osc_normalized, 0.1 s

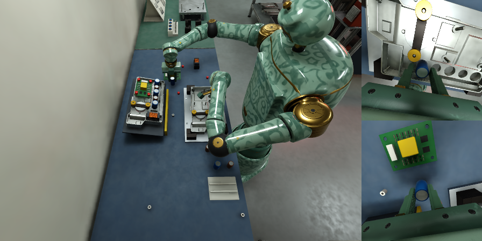R 567 -259 52, -1 0 -100, -100 0 1, 29. L 336 1 81, 0 0 -100, 1 -100 0, 37. Base. Camera 504 557 819, 1 -55 -84, -100 0 -1

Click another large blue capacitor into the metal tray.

[-0.004, 0.000, 0.124, 0.000, 0.000, 0.000, 0.67, 0.000, 0.093, 0.070, 0.000, 0.000, 0.000, 0.32, 0.000, 0.000, 0.000]
